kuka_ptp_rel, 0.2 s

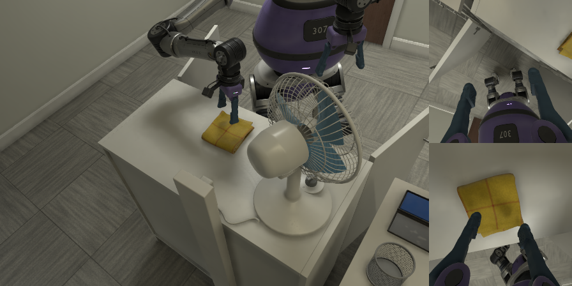R joints 50 63 -46 112 69 -106 -69, 441 -384 879, 4 -13 -99, -95 -31 0, 73. L joints 105 -1 -91 69 -76 94 -109, 492 -63 1017, 0 0 -100, 0 -100 0, 100. Torso joints 177. Camera 1214 -428 1617, -66 -1 -75, 12 98 -13

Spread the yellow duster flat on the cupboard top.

R: PTP_REL {A1 5.35, A2 -0.20, A3 -5.73, A4 -1.12, A5 0.48, A6 -0.74, A7 14.22}
R: GRIP(81.6)
